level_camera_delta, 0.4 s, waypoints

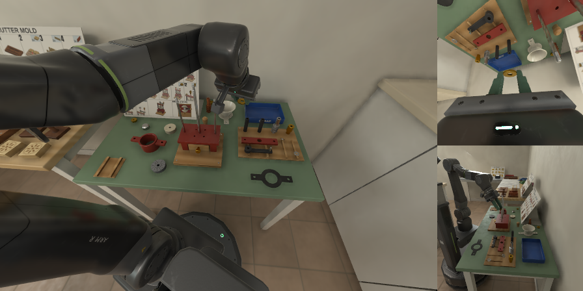R 77 273 424, 29 80 53, -88 0 47, 28. Base. Head -61 50. Camera 525, 0 77 64, 100 0 0

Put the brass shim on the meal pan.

R372429514500449500472 B500500500
